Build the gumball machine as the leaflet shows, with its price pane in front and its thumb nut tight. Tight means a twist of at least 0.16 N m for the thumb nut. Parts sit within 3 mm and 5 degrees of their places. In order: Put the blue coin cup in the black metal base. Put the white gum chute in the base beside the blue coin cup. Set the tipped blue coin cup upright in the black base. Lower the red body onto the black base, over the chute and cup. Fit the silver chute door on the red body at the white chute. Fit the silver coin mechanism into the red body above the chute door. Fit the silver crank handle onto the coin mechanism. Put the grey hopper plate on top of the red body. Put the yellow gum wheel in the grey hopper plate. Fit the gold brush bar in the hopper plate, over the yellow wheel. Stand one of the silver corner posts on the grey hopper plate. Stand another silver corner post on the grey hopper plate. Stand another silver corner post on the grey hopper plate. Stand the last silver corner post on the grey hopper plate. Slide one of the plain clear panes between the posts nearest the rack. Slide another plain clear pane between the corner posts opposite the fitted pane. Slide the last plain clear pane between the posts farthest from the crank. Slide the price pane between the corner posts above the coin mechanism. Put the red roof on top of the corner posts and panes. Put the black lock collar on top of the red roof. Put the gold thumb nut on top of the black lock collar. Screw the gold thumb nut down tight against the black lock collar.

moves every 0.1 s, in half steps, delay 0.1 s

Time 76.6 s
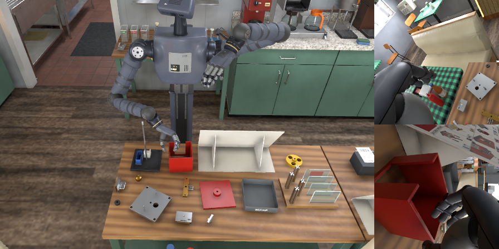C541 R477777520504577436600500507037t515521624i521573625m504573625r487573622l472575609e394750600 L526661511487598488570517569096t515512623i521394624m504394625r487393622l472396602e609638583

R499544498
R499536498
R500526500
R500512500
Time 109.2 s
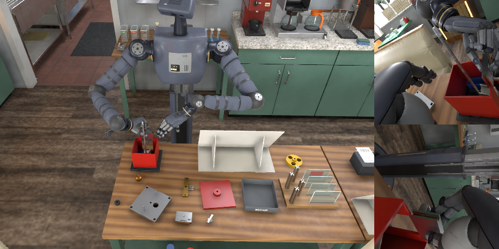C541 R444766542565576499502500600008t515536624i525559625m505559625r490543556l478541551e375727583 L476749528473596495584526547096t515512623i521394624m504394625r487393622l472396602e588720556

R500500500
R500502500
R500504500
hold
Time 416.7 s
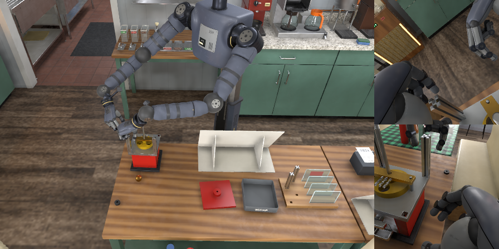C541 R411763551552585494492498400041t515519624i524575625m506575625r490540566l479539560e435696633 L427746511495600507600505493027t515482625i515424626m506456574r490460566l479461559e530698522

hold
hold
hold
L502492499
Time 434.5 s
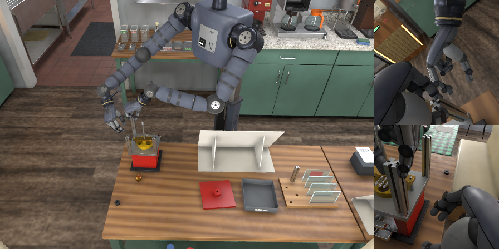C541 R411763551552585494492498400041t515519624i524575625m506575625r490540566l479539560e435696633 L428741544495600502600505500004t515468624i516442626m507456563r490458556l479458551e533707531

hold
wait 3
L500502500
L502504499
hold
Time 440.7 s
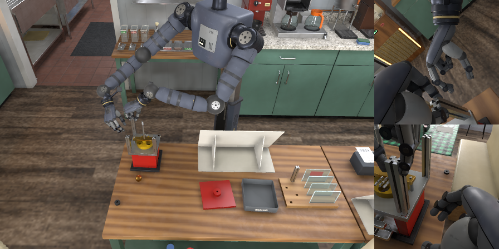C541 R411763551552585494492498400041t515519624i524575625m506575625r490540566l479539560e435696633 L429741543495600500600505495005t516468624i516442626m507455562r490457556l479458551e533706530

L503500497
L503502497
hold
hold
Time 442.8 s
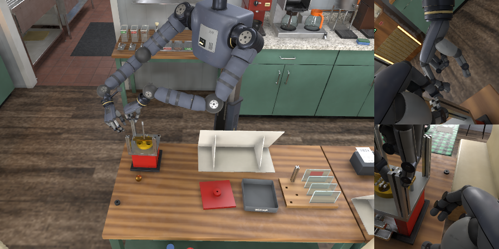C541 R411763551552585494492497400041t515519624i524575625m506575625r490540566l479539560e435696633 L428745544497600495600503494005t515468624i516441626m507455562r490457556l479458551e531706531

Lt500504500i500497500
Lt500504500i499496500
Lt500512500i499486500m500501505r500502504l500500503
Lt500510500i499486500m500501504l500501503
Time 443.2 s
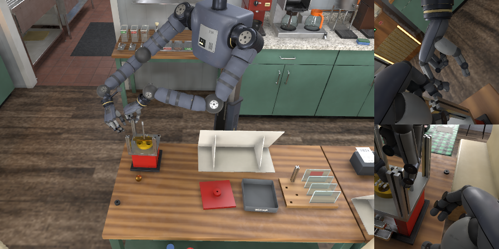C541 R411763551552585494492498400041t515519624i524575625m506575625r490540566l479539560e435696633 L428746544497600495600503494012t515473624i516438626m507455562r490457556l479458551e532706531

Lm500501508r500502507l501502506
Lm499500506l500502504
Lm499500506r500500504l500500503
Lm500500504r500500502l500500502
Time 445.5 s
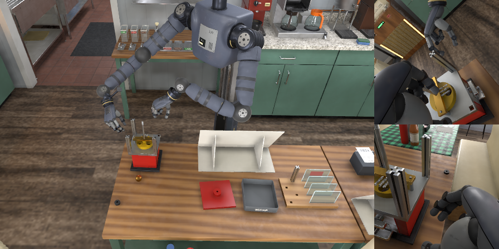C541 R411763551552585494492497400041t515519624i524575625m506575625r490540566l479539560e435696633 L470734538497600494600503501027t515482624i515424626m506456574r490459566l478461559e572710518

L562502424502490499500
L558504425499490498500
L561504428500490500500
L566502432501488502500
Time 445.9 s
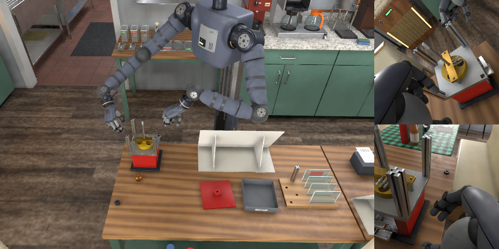C541 R411763551552585494492498400041t515519624i524575625m506575625r490540566l479539560e435696633 L484735521498600494600503509027t515482624i515424626m506456574r490459566l478461560e589703513

L570502431504482502500
L572506430505478503500
L569510429505476506500
L566510426505476506500
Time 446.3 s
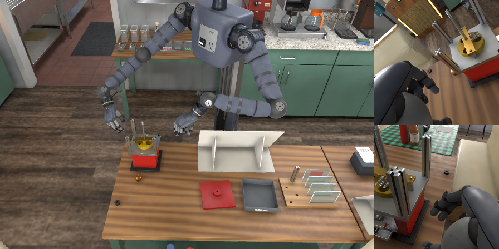C541 R411763551552585494492498400041t515519624i524575625m506575625r490540566l479539560e435696633 L499736505496600497597505523027t515482624i515424626m506456574r490459566l478461559e607693511

L564510426507476505500
L562510430507476505500
L563512432505476506500
L566514432505476506500
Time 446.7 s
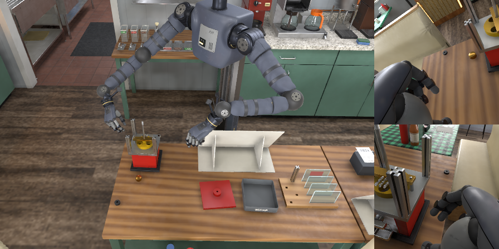C541 R411763551552585494492497400041t515519624i524575625m506575625r490540566l479539560e435696633 L513738490491600501591508541027t515482624i515424626m506456574r490459566l478461560e619681511

L572516437507476505500
L579516445507474505500
L585514455505472506500
L586514467505472506500
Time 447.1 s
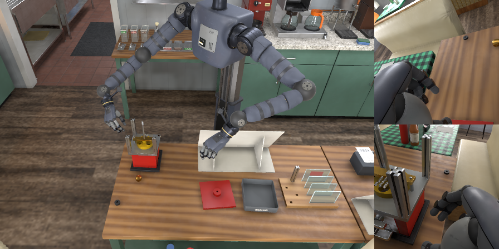C541 R411763551552585494492498400041t515519624i524575625m506575625r490540566l479539560e435696633 L529741476486599504581509558027t515482624i515424626m506456574r490459566l478461560e629668513

L590516484507472505500e548488551
L596516498507472505500
L600516500507470505500
L598516498505470503500e542524587
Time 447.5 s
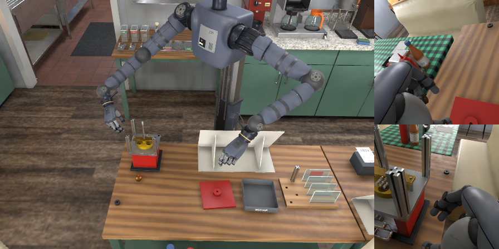C541 R411763551552585494492498400041t515519624i524575625m506575625r490540566l479539560e435696633 L549744473480598505566510575027t515482624i515424626m506456574r490459566l478461560e640666526

L597518499505472503500e534538596
L597520502507474505500e523542599
L595518501507474505500e514540594
L594516499505472503500e505540586
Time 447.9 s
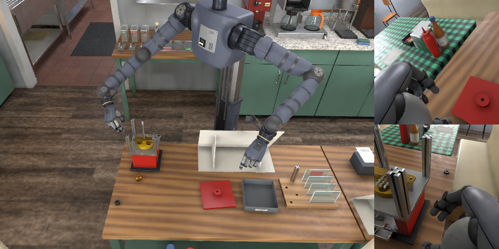C541 R411763551552585494492498400041t515519624i524575625m506575625r490540566l479539560e435696633 L571748473475597505548508587027t515482624i515424626m506456574r490459566l478461560e645674548

L595516501505472503500e496544585
L595518503505474503500e485550584
L596522505507472505500e474556577
L596524505507472505500e467558568
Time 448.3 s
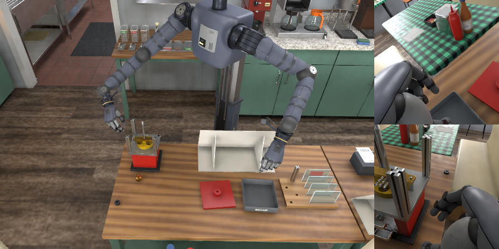C541 R411763551552585494492498400041t515519624i524575625m506575625r490540566l479539560e435696633 L592752473471596503528506596027t515482624i515424626m506456574r490459566l478461560e643685566

L596524511505478503500e464552554
L592522516504484502500
L591520530503486500500e493504536
L588518542503488500500
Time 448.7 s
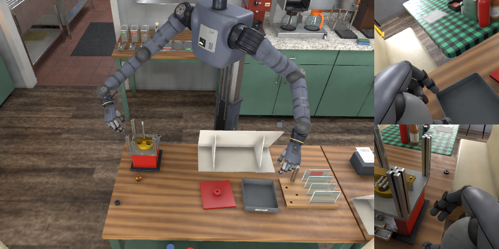C541 R411763551552585494492498400041t515519624i524575625m506575625r490540566l479539560e435696633 L613757475468595502512503599027t515482624i515424626m506456574r490459566l478461560e638691576

L583520552501490502500e481516546
L579526554501490502500
L573538549503488503500
L567546541503490500500
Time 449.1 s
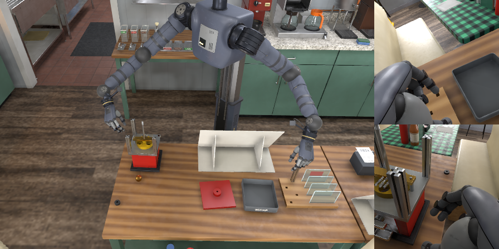C541 R411763551552585494492497400041t515519624i524575625m506575625r490540566l479539560e435696633 L631762487466594500504501600027t515482624i515424626m506456574r490459566l478461560e634694584

L544548523503494500500
L523544507
L507534499
L497526500
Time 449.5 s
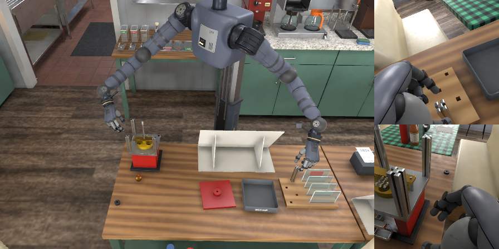C541 R411763551552585494492498400041t515519624i524575625m506575625r490540566l479539560e435696633 L639772491465594500500500600027t515482624i515424626m506456574r490459566l478461560e632698583

L497520500
L501516502
L500508500
L500506500
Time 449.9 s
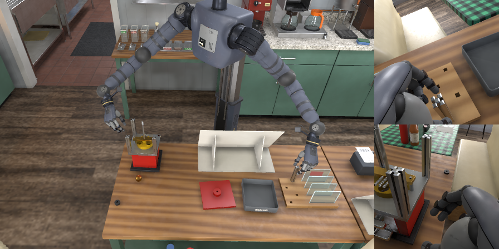C541 R411763551552585494492497400041t515519624i524575625m506575625r490540566l479539560e435696633 L639776491465594500500500600027t515482624i515424626m506456574r490459566l478461560e630700581

hold
L500500500
hold
hold
L503500497
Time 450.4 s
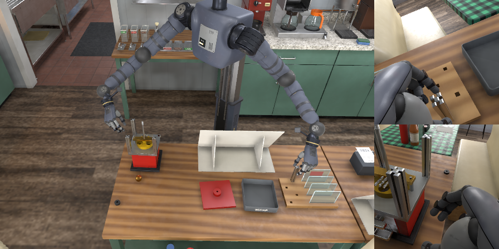C541 R411763551552585494492498400041t515519624i524575625m506575625r490540566l479539560e435696633 L639777491466594500500500600027t515482624i515424626m506456574r490459566l478461560e630700581

L503500495t500496500i500505500
Lt500495500i500506500
Lt500495500i500506500
Lt500496500i500506500
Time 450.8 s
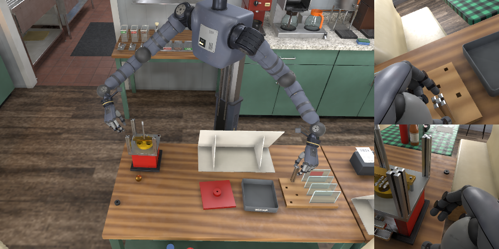C541 R411763551552585494492498400041t515519624i524575625m506575625r490540566l479539560e435696633 L639777490466594500500500600021t515479624i515429626m506456574r490459566l478461560e630700580

Lt500496500i500506500
Lt500496500i500506500
Lt500496500i501507500
Lt500496500i501507500
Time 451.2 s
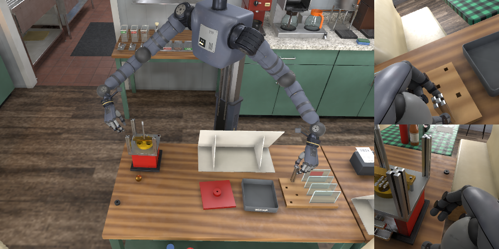C541 R411763551552585494492497400041t515519624i524575625m506575625r490540566l479539560e435696633 L639777490466594500500500600014t515474624i515435626m506456574r490459566l478461560e630700580

Lt500495500i501507500
Lt500495500i501507500
Lt500499500i500503499
Lt500491497i501510496m500500499r500500499l501500499
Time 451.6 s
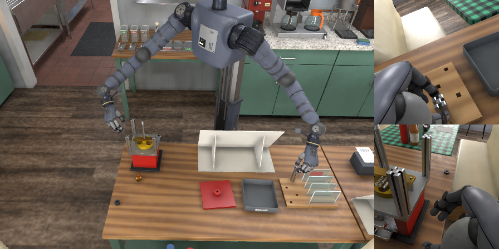C541 R411763551552585494492498400041t515519624i524575625m506575625r490540566l479539560e435696633 L639777490466594500500500600007t515471625i516441627m506456574r490459566l478461560e630700580

Lt501482494i503518492m500500497r500500497l501500497
Lt502476491i504522490
Lm500500497r500500497
Li503522490m500500497r500500497l501500497
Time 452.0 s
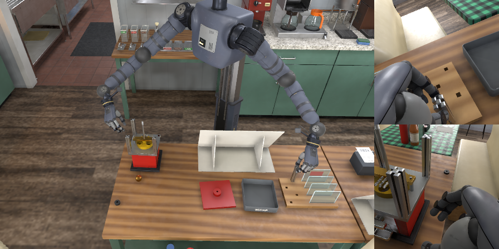C541 R411763551552585494492498400041t515519624i524575625m506575625r490540566l479539560e435696633 L639777490466594500500500600005t515469624i517443625m506456572r490459563l479461557e630700580

Lm500500497
Lt504478493m500500497r500500497
Lt503479493i501523490m500500497r500500497l500500498
L500498500
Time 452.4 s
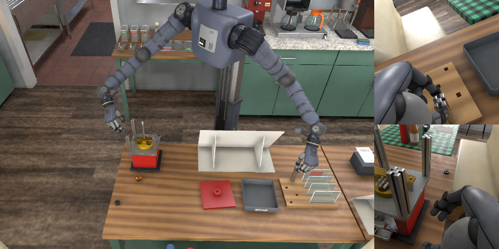C541 R411763551552585494492498400041t515519624i524575625m506575625r490540566l479539560e435696633 L639777490466594500500500600005t516469624i519443626m506456568r491460560l480461554e630700580

L500494500m500500497r499499497l500499498
L501492502
L501488502t504478492m500500497l500499499
L500486500
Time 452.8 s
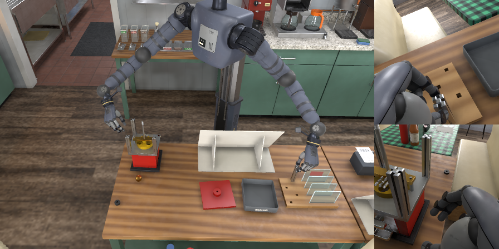C541 R411763551552585494492498400041t515519624i524575625m506575625r490540566l479539560e435696633 L639776490466594500500500600005t515469624i517443626m506456565r490459557l479460552e631699581

L500484500
L501484502m500499499r500498499l500499499
hold
hold
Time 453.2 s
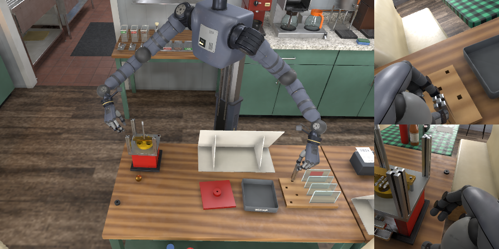C541 R411763551552585494492498400041t515519624i524575625m506575625r490540566l479539560e435696633 L640773490466594500500500600005t515469624i517443626m507456563r490458556l478459551e632698582

hold
L499492498
L499484498
L500476497
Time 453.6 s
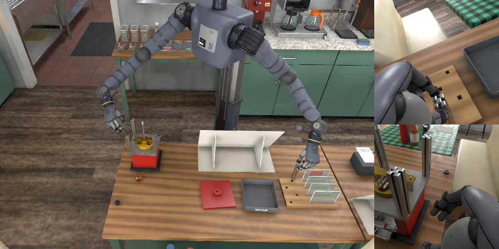C541 R411763551552585494492498400041t515519624i524575625m506575625r490540566l479539560e435696633 L640771490466594500500500600005t515469624i517443626m507455563r490457556l478459551e632697583

L497470497
L485470491500502500500
L468472482500506500500
L446466471500510500500
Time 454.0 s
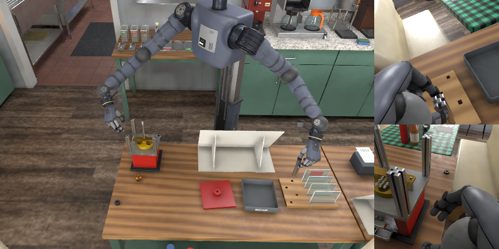C541 R411763551552585494492497400041t515519624i524575625m506575625r490540566l479539560e435696633 L637765489466594501501500600005t515469624i517443626m507455563r490457556l478459551e634694583

L428460465500512500500t505478492l500499500
L420456461500512500500
L417456464500514500500
L415458471500514500500
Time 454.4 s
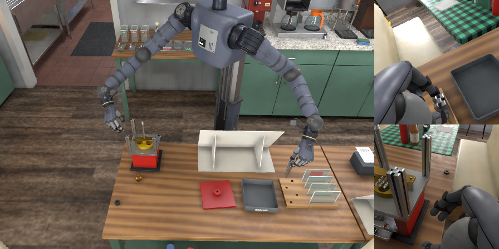C541 R411763551552585494492498400041t515519624i524575625m506575625r490540566l479539560e435696633 L621757481466594504510500599005t517469624i517443626m507455563r490457556l478458551e637692579

L413462478501516502500
L409468486500520503500
L406472491498524501500
L407474493498524501500
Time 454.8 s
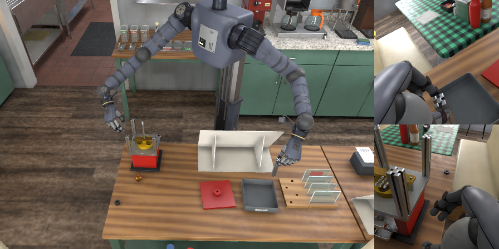C541 R411763551552585494492498400041t515519624i524575625m506575625r490540566l479539560e435696633 L602749477467594508524500597005t517469624i517443626m507455563r490457556l478458551e638692572

L408476491501524502500
L407480493501524502500
L405482494500524500500
L404484495500524500500
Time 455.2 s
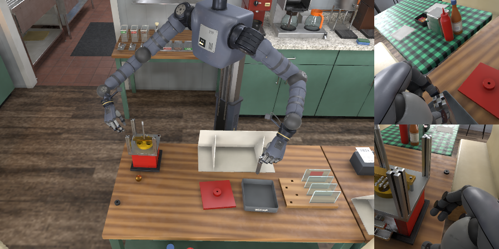C541 R411763551552585494492498400041t515519624i524575625m506575625r490540566l479539560e435696633 L581744476468594515542500591005t517469624i517443626m507455563r490457556l478458551e638693561

L402486496498524501500
L403486498498524501500
L405486499501524502500
L405488499501526502500
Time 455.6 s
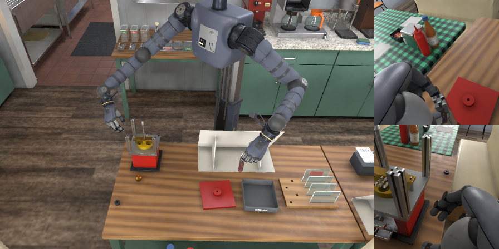C541 R411763551552585494492498400041t515519624i524575625m506575625r490540566l479539560e435696633 L559741475472594520558500582005t517469624i517443626m507455563r490457556l478458551e633694547

L403490498498526501500
L402488496498526501500
L403488498500528500500
L409488514500528500500
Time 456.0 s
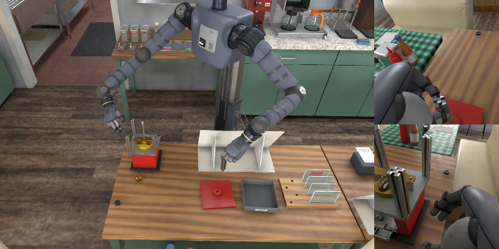C541 R411763551552585494492498400041t515519624i524575625m506575625r490540566l479539560e435696633 L538739475476594525573500568005t517469624i517443626m507455563r490457556l478458551e625695530

L414490533500528503500
L420490551500528503500
L425490563500528503500
L429490568500526503500
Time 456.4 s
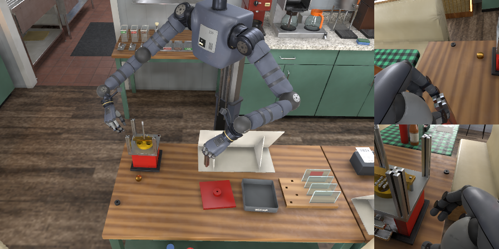C541 R411763551552585494492498400041t515519624i524575625m506575625r490540566l479539560e435696633 L520737483482594530586501550005t517469624i517443626m507455563r490457556l478458551e615697522

L433492569500526500500
L434492571500526500500
L434494571501526502500t502478493
L435496570501524502500
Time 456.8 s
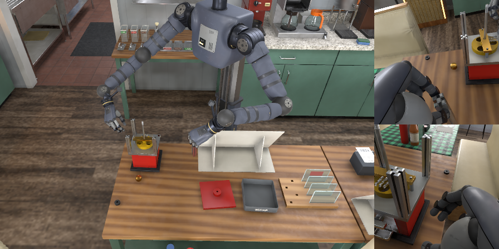C541 R411763551552585494492498400041t515519624i524575625m506575625r490540566l479539560e435696633 L505735499488594533595501532005t517469624i517443626m507455563r490457556l478458551e605702519

L439498572500520500500
L442498578500518500500e446530510
L444496583501516502500
L445498582501514502500
